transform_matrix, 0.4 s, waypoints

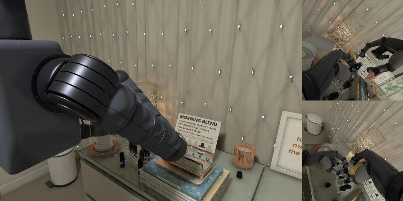R 442 43 229, 5 0 -100, 81 59 4, 36, tips 15 21 124, 24 72 125, 6 73 125, -10 40 65, -21 39 59. L 440 49 176, 43 -90 -6, -90 -44 8, 19, tips 15 -30 124, 23 -64 125, 6 -64 125, -10 -42 56, -22 -42 51. Base. Camera -145 -527 545, 78 55 -28, 57 -82 -1
right matrix: -0.587 0.808 0.048 0.442 0.809 0.588 0.002 0.043 -0.027 0.040 -0.999 0.229; gripper: 0.036; thumb: 0.015 0.021 0.124; index: 0.024 0.072 0.125; middle: 0.006 0.073 0.125; ring: -0.010 0.040 0.065; little: -0.021 0.039 0.059
left matrix: 0.093 -0.896 0.433 0.440 -0.021 -0.437 -0.899 0.049 0.995 0.075 -0.059 0.176; gripper: 0.019; thumb: 0.015 -0.030 0.124; index: 0.023 -0.064 0.125; middle: 0.006 -0.064 0.125; ring: -0.010 -0.042 0.056; little: -0.022 -0.042 0.051
base: 0.000 0.000 0.000

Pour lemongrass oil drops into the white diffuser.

right matrix: -0.519 0.853 0.044 0.446 0.854 0.520 0.005 0.014 -0.019 0.040 -0.999 0.246; thumb: 0.016 0.021 0.124
left matrix: 0.093 -0.896 0.433 0.439 -0.021 -0.437 -0.899 0.049 0.995 0.075 -0.059 0.176; gripper: 0.004; thumb: 0.017 -0.048 0.118; index: 0.022 -0.055 0.122; middle: 0.006 -0.055 0.122; ring: -0.010 -0.041 0.057; little: -0.021 -0.041 0.052
